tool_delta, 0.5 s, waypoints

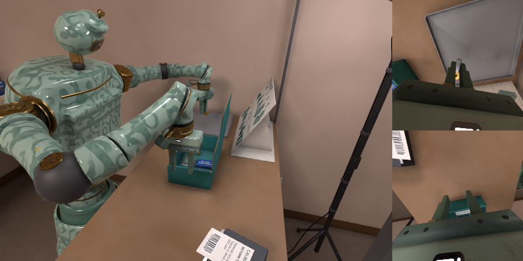R -39 397 509, 0 100 1, -96 0 26, 40. L 39 456 1066, 0 100 0, 67 0 75, 10. Base. Camera 565, 0 47 88, 100 0 0

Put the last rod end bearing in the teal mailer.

R500500500 L364364492499500458490
